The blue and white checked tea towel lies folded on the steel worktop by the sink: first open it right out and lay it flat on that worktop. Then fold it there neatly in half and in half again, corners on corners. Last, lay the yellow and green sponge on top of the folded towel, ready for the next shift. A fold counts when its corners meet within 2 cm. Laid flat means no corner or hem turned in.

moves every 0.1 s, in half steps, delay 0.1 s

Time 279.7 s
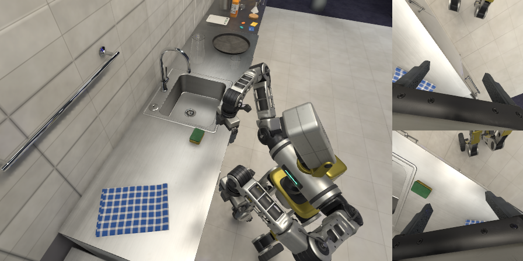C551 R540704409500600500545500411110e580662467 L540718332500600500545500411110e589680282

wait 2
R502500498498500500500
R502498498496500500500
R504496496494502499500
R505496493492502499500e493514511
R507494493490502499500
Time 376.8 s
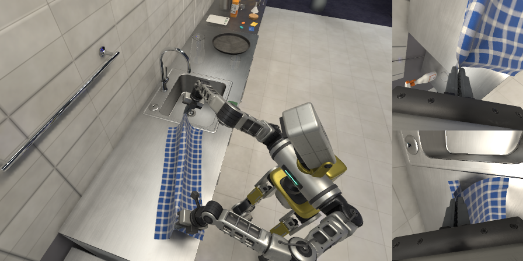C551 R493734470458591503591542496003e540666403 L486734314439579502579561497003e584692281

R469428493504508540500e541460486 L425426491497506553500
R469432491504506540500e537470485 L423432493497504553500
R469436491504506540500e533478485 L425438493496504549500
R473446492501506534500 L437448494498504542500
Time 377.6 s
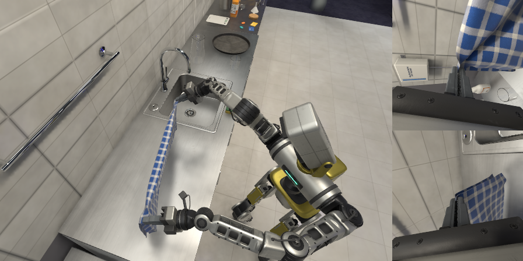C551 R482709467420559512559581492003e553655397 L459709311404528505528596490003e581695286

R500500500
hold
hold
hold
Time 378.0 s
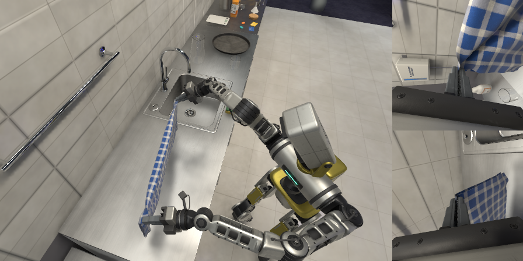C551 R481709467420559512559581492003e553655397 L459709311404528505527596490003e581696286

hold
hold
hold
hold
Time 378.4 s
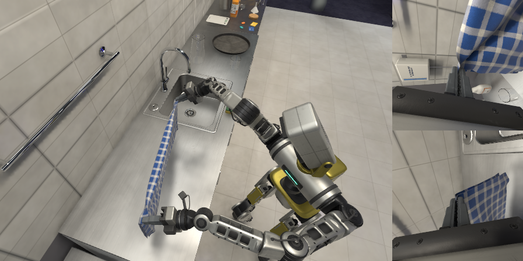C551 R481709467420559512559581492003e553655397 L459709311404528505527596490003e581696286

hold
hold
hold
hold
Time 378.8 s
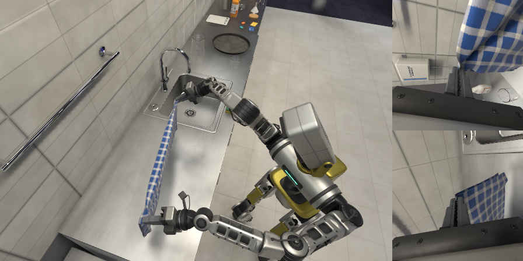C551 R481709467420559512559581492003e553655397 L459709311404528505527596490003e581696286

hold
hold
hold
R496502500500500502500 L496502498500500504500
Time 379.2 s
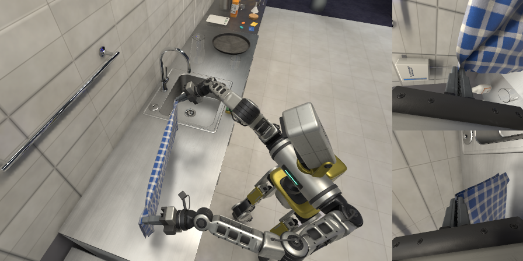C551 R481709467420559512559581492003e553655397 L459709311404528505527596490003e581696286

R480520504501500512500 L480520502499498512500
R465540507502500522500 L464540505498496522500
R465560509504500524500 L463560507496498522500
R479568508504500518500 L478568502497498514500
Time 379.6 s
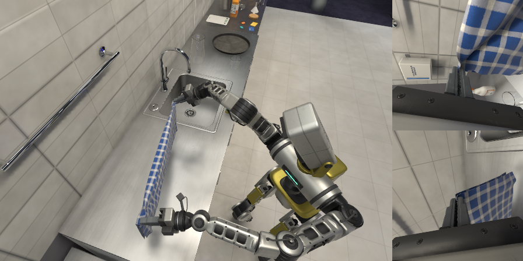C551 R477713468415552512552585492003e550657400 L455713311402519504519598489003e578702288

R516570501500502502500 L514570495500498498500
R548570496499502488500e486512505 L546570494500502482500
R563566490499500484500e492506505 L563568488502502474500
R565566490497500484500e490508505 L565568490501502472500
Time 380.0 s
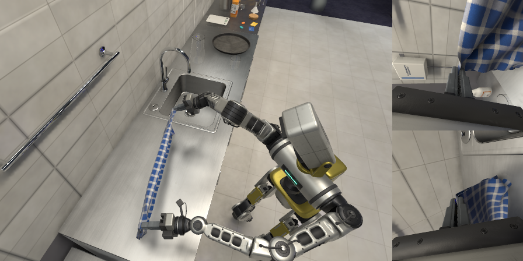C551 R478727468413548513548588493003e543662402 L455727312402518503517598489003e579713285

R563568490497500484500e488512505 L565568490501504472500
R565566490499500484500e487514509 L567568488501504472500
R567564490499500484500 L569566488501502472500
R566564492497500484500 L569566490501502472500
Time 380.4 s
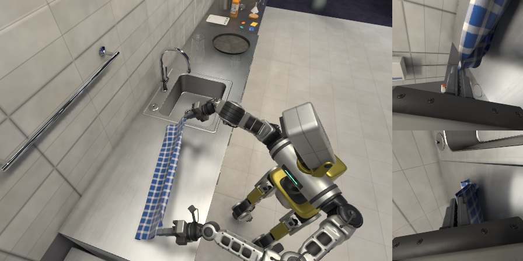C551 R494743466421560512559580491003e541664404 L471743309408539506538592490003e585711273

R566564492497498484500 L569566490501502472500
R569562490496498482500 L569564490501502472500e526486472
R571560490494498482500 L571560490501504472500e526482474
R573556489492498483500 L575556489500504474500e526488474
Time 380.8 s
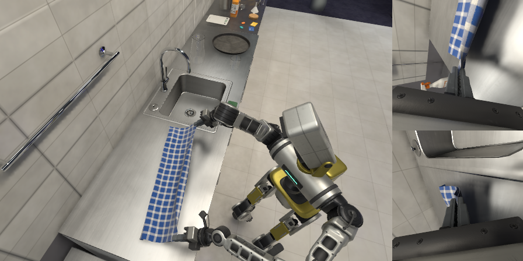C551 R509757463428569510568572490003e536669407 L487757307418557508556582491003e591709266

R577548489490498481500 L577548489500502478500e530494471
R577538489490498479500 L577540489500500482500e535494469
R569526490490498481500 L571528490501500490500
R555516491493498487500 L558516493
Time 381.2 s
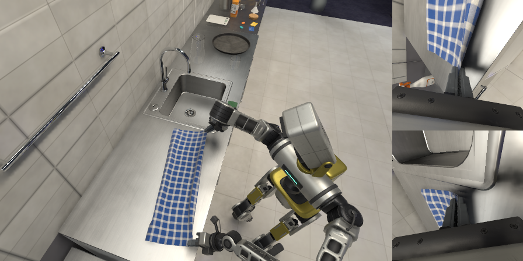C551 R526768461439579504578561487003e533674415 L503768304429570509569572490003e598707259

R532508497495498492500 L532508495
R510504499
R500500500
L500500500
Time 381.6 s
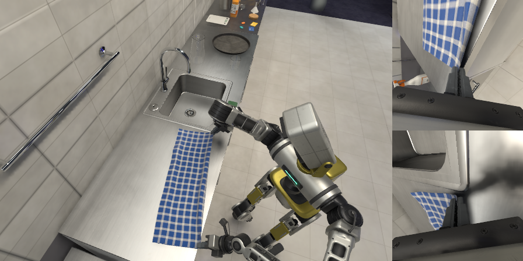C551 R534770460444583500582555485003e532676418 L511770303429570510570571490003e603708255

hold
hold
R484476503502500504500e511478485 L486476503500500502500
R466448507505500508500 L472448504501500506500
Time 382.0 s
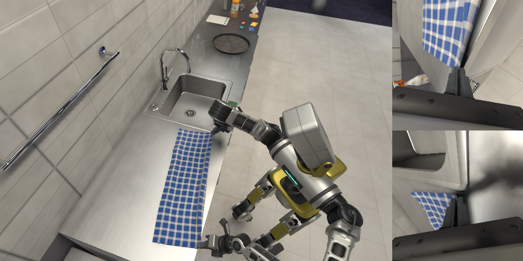C551 R534770460444583500582555485003e532676418 L511770303430570510570571490003e603708255

R457432508505500510500 L463430507499498510500
R451424508505500512500 L458424506499496510500
R443422511505500514500 L451422508499498512500
R437424512505502514500 L445422509499498516500
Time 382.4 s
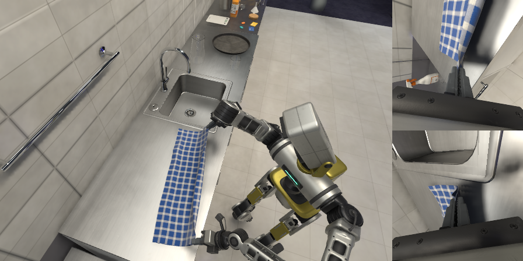C551 R525756461439579503578561488003e537668408 L504757305425566509565575491003e601703258

R433426510505502514500 L439426510500498520500e478480524
R431430510505500516500 L432430508500498522500
R427434511503500516500e520484482 L428432508498498522500
R423438511503502516500 L426436509498498524500
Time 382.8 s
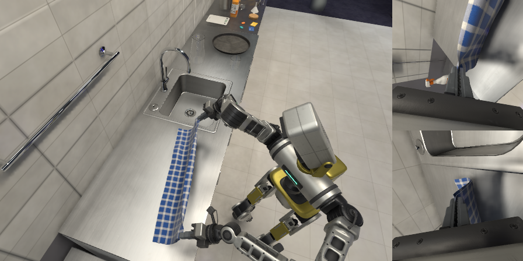C551 R510740464431572506571570490003e543663399 L490740307417555508554583492003e595699263

R422440509503502516500 L424438509498498526500
R422442509505500516500 L422442509498496526500
R421442511506500518500 L421444509499496528500
R421444511504502518500 L421446511499498528500
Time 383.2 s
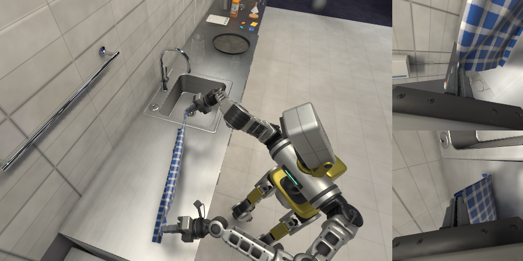C551 R493726466423563508562578492003e545662396 L473726309408539505538592491003e588700272

R426452509504502518500 L426452509496498526500
R436462508504500518500e495502510 L434460506496496526500
R449474509504500518500 L446472505498496524500
R457484508502502518500 L457482508496498522500
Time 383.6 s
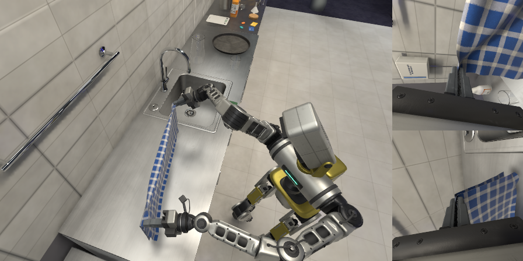C551 R477716468415552510552585493003e544663397 L457716311402520503519598490003e579704285

R464492505501500516500 L465486507496498520500e481542552
R472496503503500512500e493504507 L474498502497498514500e486548545
R486498503e494506503 L488506495e492534527
R496498500500500504500
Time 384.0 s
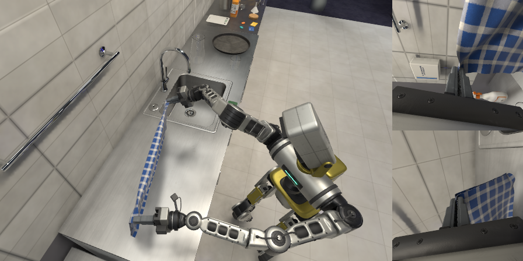C551 R468714469410542512542591495003e542665400 L449713313400506502506599488003e575713297

hold
hold
hold
hold
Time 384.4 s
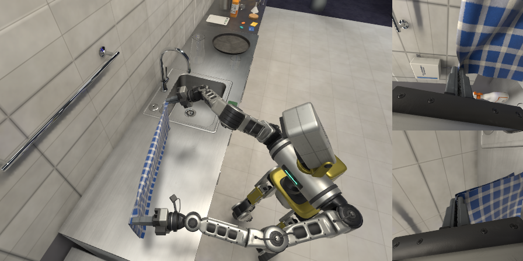C551 R468713469409541512540591495003e541665400 L449714312400505501505599487003e574714298

hold
hold
hold
hold
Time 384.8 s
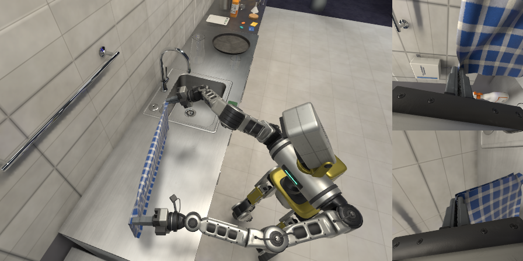C551 R468713469409541512540591495003e541665400 L449714312400505501505599488003e575714297

hold
hold
hold
hold
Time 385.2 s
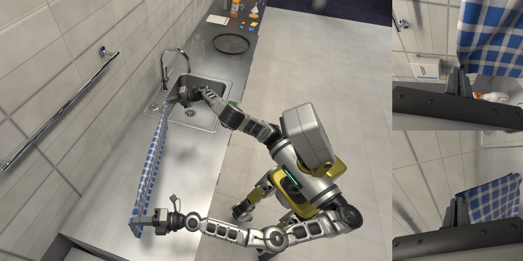C551 R468713469409541512540591495003e541665400 L449713312400505501505599488003e575714297

hold
hold
hold
hold
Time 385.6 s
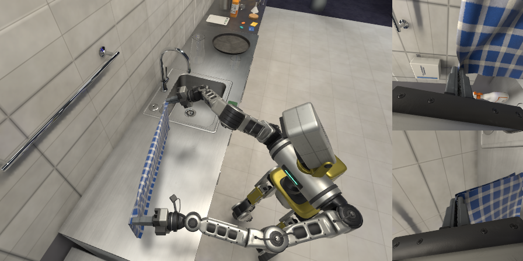C551 R468713469409541512540591495003e541665400 L449713312400505501505599488003e575714297

hold
hold
hold
hold
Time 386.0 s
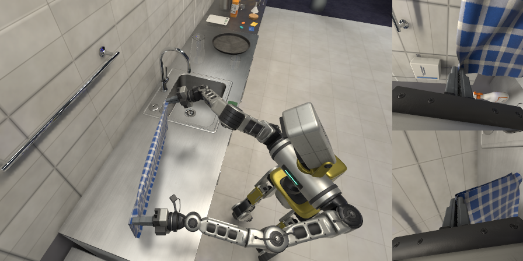C551 R468713469409541512540591495003e541665400 L449713312400505501505599488003e575714297

hold
hold
hold
hold
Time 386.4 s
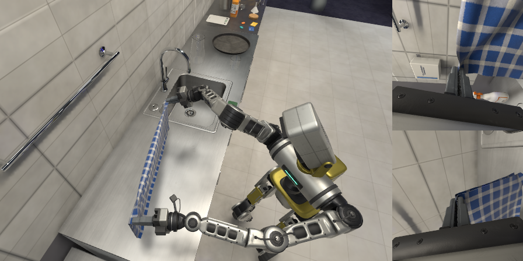C551 R468713469409541512540591495003e541665400 L449713312400505501505599488003e575714297

hold
hold
hold
hold
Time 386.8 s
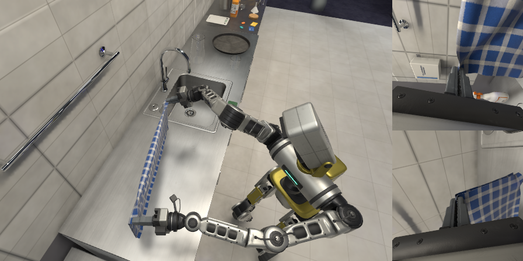C551 R468713469409541512540591495003e541665400 L449713312400505501505599488003e575714297

hold
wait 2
R522498498499502490500 L516496499501500494500
R548496494496502480500 L534494495501500486500
R567492490496502474500 L549494490498502480500
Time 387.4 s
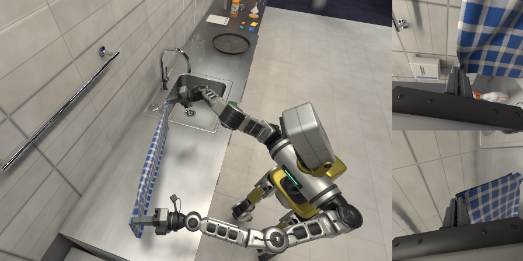C551 R470714469411544512543590494003e542664399 L450713312400507501507599488003e575714295

R578494491495504470500 L558494493498504474500
R587496490493504465500 L566494492499506470500
R595496487492504461500 L572494492499506468500
R599494487492506461500 L574494491499506468500
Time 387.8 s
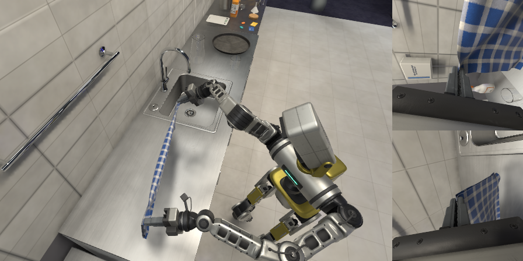C551 R484712467421560512559580490003e549659394 L460712311403522503522597487003e582705280

R599496487492506461500 L574494491499506468500
R599498485490504459500 L573496489497506468500
R601498485490504457500e515494487 L573496489497506468500
R601500483490506457500 L571496490497506468500
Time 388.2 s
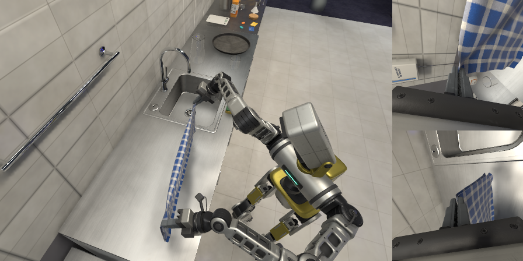C551 R508711464445583510581556483003e553658388 L479711308412547507546587484003e590697271

R599500481490506459500 L569496490497506468500
R599502481490504459500 L569500488497506468500
R597504481490504457500 L567500488495506470500
R593504482488504459500 L565500488496506472500
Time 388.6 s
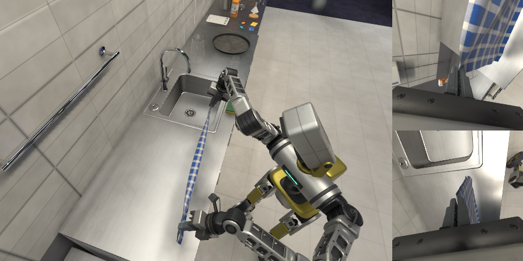C551 R530711460473596505593527476003e555658386 L494710306426567510564574480003e596691266

R587504482489504463500 L559502489496504472500
R581506483491504465500e496504498 L555504489496504474500
R573508483491504467500e494504499 L549504490496504478500
R565508486493502470500e490508499 L545508490498504480500
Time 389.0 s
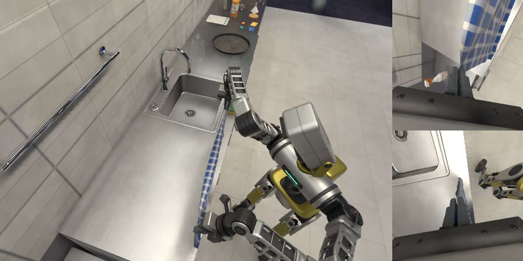C551 R549712456501600498596498472003e554659385 L508711303442581510577559475003e600688263

R559512489494502472500e488510499 L541510492498504480500
R555516487494502474500 L537512493496504480500
R549518490494502476500 L534518493496502482500
R537524493494502478500 L528526494499502484500
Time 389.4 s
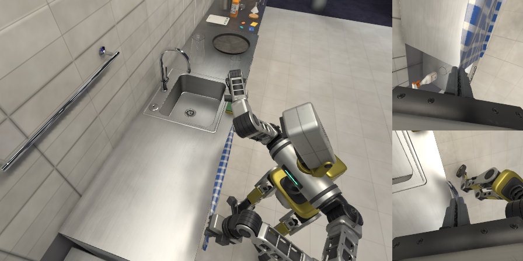C551 R563715453522597492593477471003e552661385 L517713301455589509584546471003e602687262

R528532494496502482500 L522532494499502486500
R516540497497500486500 L512538497497500490500
R504542500497500492500 L504542500497500492500
R490540503497500494500 L490542503499500494500
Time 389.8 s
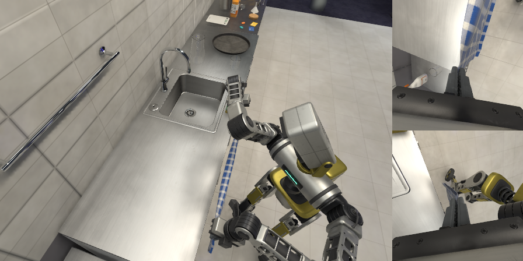C551 R569721451535593489588463471003e547665386 L522720300464593508588537470003e602689261

R479538508500500496500e481514512 L479538508500500496500
R465532511 L465532511500500500500
R453524516 L455526516500500504500
R445524519500500502500 L447526519501500506500
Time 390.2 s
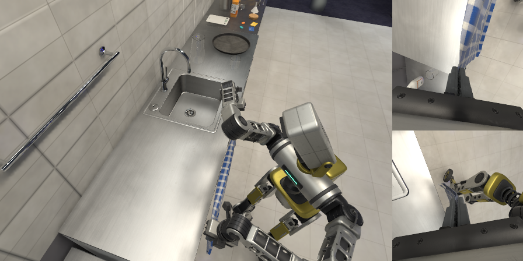C551 R566729452538592487587460471003e543668388 L519728301467594508589534470003e598692263

R440528519500500504500 L440530519501500508500
R434538522 L436538522503500510500
R432548522 L434548522503500512500
R432558522 L432560522503500514500
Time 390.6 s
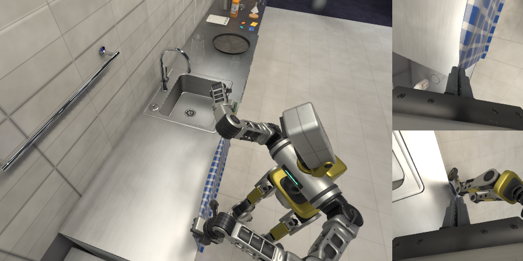C551 R552736457536592488588462471003e537673393 L505735306462592509587539470003e590696270

R430564522e471534533 L432566522503500516500
R430566524e473536535 L432566524504498518500
R432566524500500500500e471546539 L432564524504498520500
R434564522500500498500e473548539 L434560522504500522500
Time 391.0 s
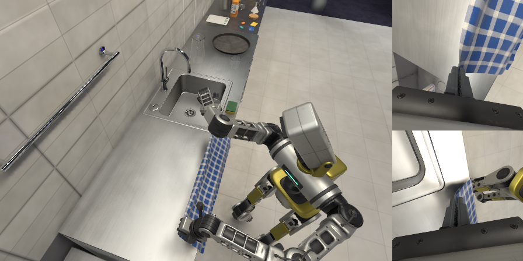C551 R536750462537592488588461471003e530681401 L490749311452587511582549472003e583706278

R438558520500500496500e478546540 L438556520502500524500
R443550519 L443546517500498524500
R449540519500500498500 L449538517500498524500
R455530516500500498500 L457530516498498522500
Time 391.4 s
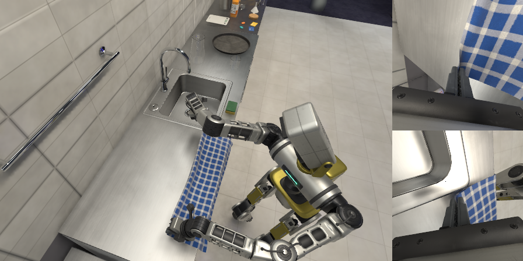C551 R522763467539591487586459471003e525692409 L476762316438578512573563473003e578715286

R459526514500500498500 L461524514496496520500
R465520511498500498500 L465518511496496518500
R471516511498500498500 L473518508497498514500
R484510505 L484510505499500508500
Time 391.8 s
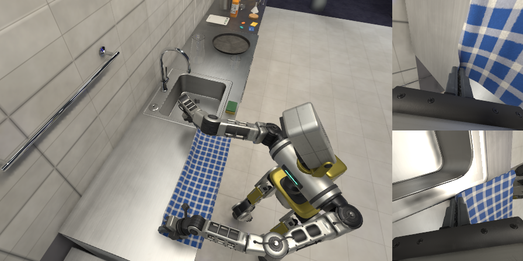C551 R513769470541590486585456472003e523699417 L467768319427567509563573473003e576721293

hold
hold
hold
hold
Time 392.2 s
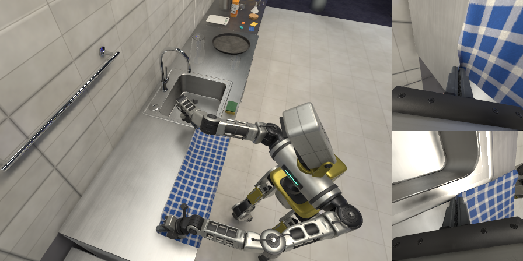C551 R511770471542590486585456472003e523700419 L465769320424565509561575472003e576722296

R498500500500500500525 L500500500500500500521
hold
R500500500
hold
